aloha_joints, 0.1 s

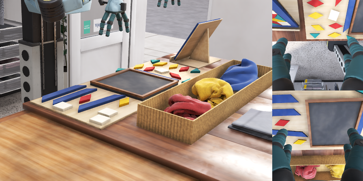R joints 72 21 -65 106 -102 112 169, 410 -35 261, 0 0 -100, 0 100 0, 112, tips 19 -66 131, 19 66 131, -19 66 131, -19 -66 131. L joints 50 82 -26 109 -87 115 -65, 390 414 340, 0 0 -100, 0 -100 0, 112, tips 19 66 131, 19 -66 131, -19 -66 131, -19 66 131. Torso joints 735. Base. Camera 1480 -1316 594, -56 76 -34, 79 60 5
[0.879, 1.423, -0.454, 1.907, -1.517, 2.007, -1.128, 1.00, 0.019, 0.066, 0.131, 0.019, -0.066, 0.131, -0.019, -0.066, 0.131, -0.019, 0.066, 0.131, 1.254, 0.364, -1.131, 1.849, -1.785, 1.954, 2.949, 1.00, 0.019, -0.066, 0.131, 0.019, 0.066, 0.131, -0.019, 0.066, 0.131, -0.019, -0.066, 0.131, 0.735, 0.000, 0.000, 0.000]

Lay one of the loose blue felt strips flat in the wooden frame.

[0.879, 1.423, -0.453, 1.908, -1.516, 2.008, -1.127, 1.00, 0.019, 0.066, 0.131, 0.019, -0.066, 0.131, -0.019, -0.066, 0.131, -0.019, 0.066, 0.131, 1.253, 0.365, -1.130, 1.851, -1.784, 1.954, 2.949, 1.00, 0.019, -0.066, 0.131, 0.019, 0.066, 0.131, -0.019, 0.066, 0.131, -0.019, -0.066, 0.131, 0.735, 0.007, 0.006, 0.001]
